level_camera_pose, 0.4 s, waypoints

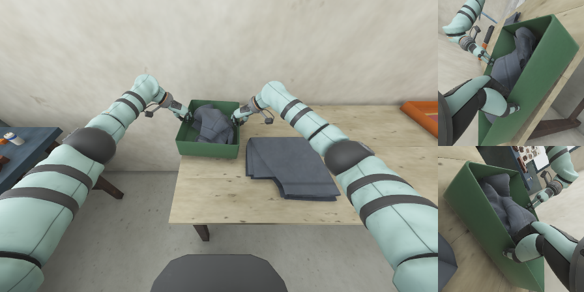R 90 445 497, 3 97 25, -100 0 10, 0, tips 13 35 104, 18 45 105, 3 46 104. L -155 445 519, 2 96 26, -100 0 10, 0, tips 13 -34 104, 18 -43 106, 3 -44 106. Base. Head 0 40. Camera 1321, 0 77 64, 100 0 0
R523611374503597525400500510000t500500500i500500500m500500500 L461611380502596526400500510000t500500500i500500500m500500500 B500500500 E500500

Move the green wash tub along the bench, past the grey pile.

R523613374503597525400500510000t502524487i498480489m500494497 L461613380502596526400500510000t504474486i497520489m500508496
